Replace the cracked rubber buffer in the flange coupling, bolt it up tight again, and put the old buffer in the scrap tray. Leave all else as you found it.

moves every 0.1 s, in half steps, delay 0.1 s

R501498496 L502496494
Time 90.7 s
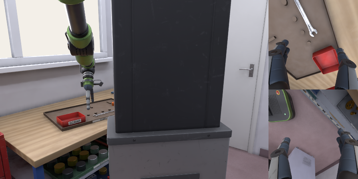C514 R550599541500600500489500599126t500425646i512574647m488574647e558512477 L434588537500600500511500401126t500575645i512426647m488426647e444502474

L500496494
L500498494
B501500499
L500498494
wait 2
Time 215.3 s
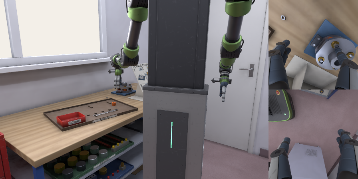C514 R658599601500600499536501593126t500425646i512574647m488574647e635512541 L467589667500600500517500599126t500573645i512429646m488429646e491525567

L456492462
L468490441t500494502
L495488433t500492503
L516486445t500492502
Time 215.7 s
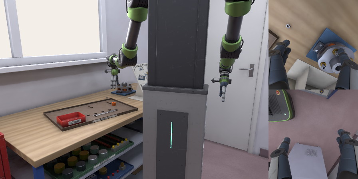C514 R657599601500600500536500593126t500425646i512574647m488574647e635512541 L460588661500600500516500599126t500574645i512429646m488429646e490527561

L522486469t500498500
L516492484t500501500
hold
hold
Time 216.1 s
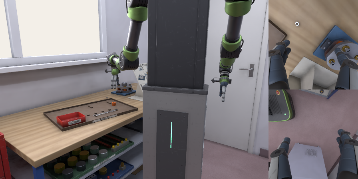C514 R658599601500600500536500593126t500425646i512574647m488574647e635512542 L463586656500600500516500599124t500571646i512429646m488429646e492530558

hold
L501496496
hold
hold
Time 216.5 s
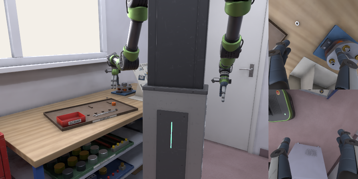C514 R657599601500600500536500593126t500425646i512574647m488574647e635512541 L463586656500600500516500599125t500572646i512429646m488429646e492530557

hold
L501498498
hold
hold
hold
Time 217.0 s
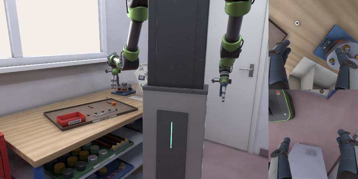C514 R657599601500600500536500593126t500425646i512574647m488574647e635512541 L463586656500600500516500599125t500572646i512429646m488429646e492530557

L518500505
L535504517
L539508549
L527510573
L504508561
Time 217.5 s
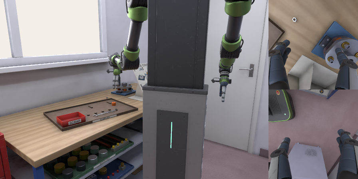C514 R657599601500600500536500593126t500425646i512574647m488574647e635512541 L467587661500600500516500599125t500572646i512429646m488429646e493527563

L482508526
L463504496
L454498482
L458492463
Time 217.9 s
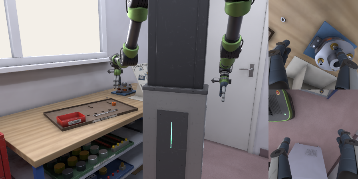C514 R658599601500600500536500593126t500425646i512574647m488574647e635512541 L465589667500600500517500599126t500576644i512429646m488429646e490524567

L472490442t500494502
L514490441t500492503
L551490462t500493502
L558494518t500499500
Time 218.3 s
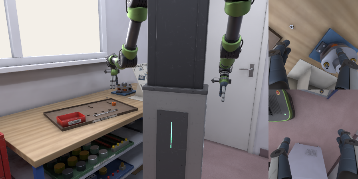C514 R657598601500600500536500593126t500425646i512574647m488574647e635512541 L462587659500600501516499599125t500571646i512429646m488429646e492529560

L541504560
L509508557
L482508526t500501500
L463504496
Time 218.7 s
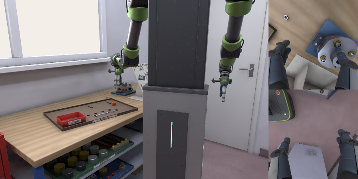C514 R658599601500600500536500593126t500425646i512574647m488574647e635512542 L468588666500600500516500599124t500571646i512429646m488429646e492525567

L454496482t500501500
L459492461
L472490442t500495502
L514490441t500492503
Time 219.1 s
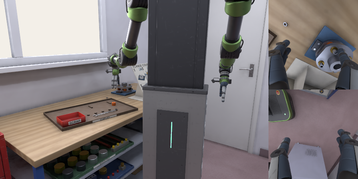C514 R657599601500600500536500593126t500425646i512574647m488574647e635512541 L461587664500600501517499599126t500578643i512429646m488429646e490526564

L551490465t500493503
L558496518t500498500
L541504560t500501499
L509510557t500502499
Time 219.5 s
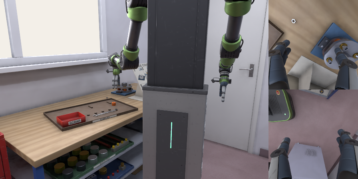C514 R657598600500600500536500593126t500425646i512574647m488574647e635512542 L467587661500600500516500599123t500570646i512429646m488429646e493527563

L482508526
L463504496
L454496482
L458490463
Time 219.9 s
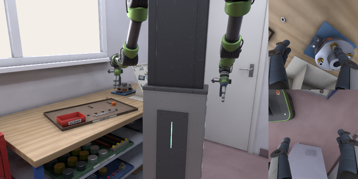C514 R658599601500600500536500593126t500425646i512574647m488574647e635512541 L464588667500600500517500599126t500577643i512429646m488429646e490524567

L472488442t500494502
L514490441t500492503
L550490464t500493503
L558496518t500499501
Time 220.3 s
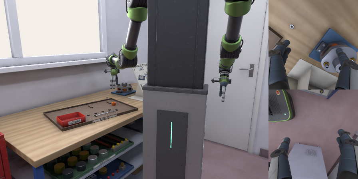C514 R657598601500600500536500593126t500425646i512574647m488574647e635512541 L462587659500600501516499599125t500571645i512429646m488429646e492529560

L541506560t500501500
L509510557
L482508526
L462502498t500502499
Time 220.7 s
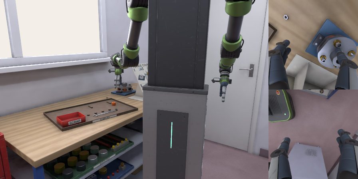C514 R658599601500600500536500593126t500425646i512574647m488574647e635512542 L468588666500600500516500599124t500570646i512429646m488429646e492525567

L454496482
L456490462
L472490442t500495502
L516490443t500493503
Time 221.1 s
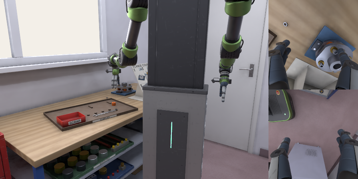C514 R657599601500600500536500593126t500425646i512574647m488574647e635512541 L460587663500600501516500599126t500575644i512429646m488429646e490526564

L552490468t500494502
L558496521t500499501
L540504562
L509510557t500501500
